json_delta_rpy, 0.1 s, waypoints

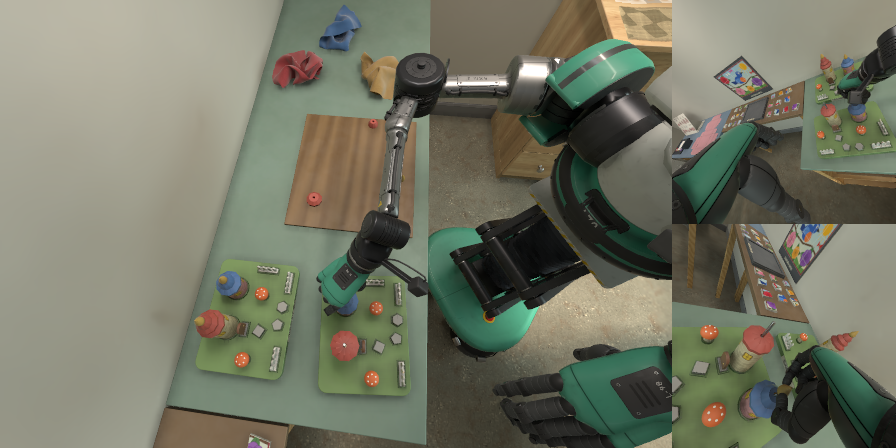R 618 -69 132, 0 0 -100, 96 29 0, 5, tips 18 32 106, 18 59 108, 7 45 64, -10 43 57, -22 42 52. L 438 153 361, 0 0 -100, -100 0 0, 96, tips 15 12 123, 21 -106 124, 4 -106 125, -13 -107 122, -28 -104 102. Base. Camera 655 30 797, -12 -37 -92, -92 39 -3

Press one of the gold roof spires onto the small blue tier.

{"right": {"position": {"x": 0.6, "y": -0.7, "z": 0.3}, "grip": 0.01, "thumb": {"thumb_x": 0.2, "thumb_y": 1.3, "thumb_z": -1.2}, "index": {"index_x": 0.7, "index_y": -4.0, "index_z": -2.0}, "middle": {"middle_x": 0.0, "middle_y": 0.0, "middle_z": 0.4}, "ring": {"ring_x": -0.2, "ring_y": -0.1, "ring_z": -0.7}, "little": {"little_x": 0.5, "little_y": 0.0, "little_z": 0.3}}, "left": {"position": {"x": 0.6, "y": -0.6, "z": -0.1}}, "base": {"forward": 0.1, "left": 0.1, "turn_left": 0.0}}
